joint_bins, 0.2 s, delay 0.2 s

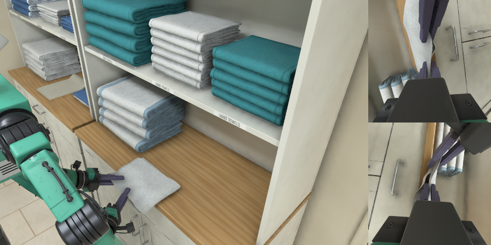R joints 3 69 -76 90 -121 -61 80, 331 -180 7, 85 53 -6, 5 3 100, 6. L joints -9 7 -71 89 -70 -57 -6, 347 -110 11, 87 -21 -45, -44 12 -89, 10. Torso joints 789. Camera -37 -865 810, 58 60 -55, 72 -69 0

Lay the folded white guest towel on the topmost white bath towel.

128 131 128 132 130 131 126 0 131 130 126 123 117 129 142 63 128
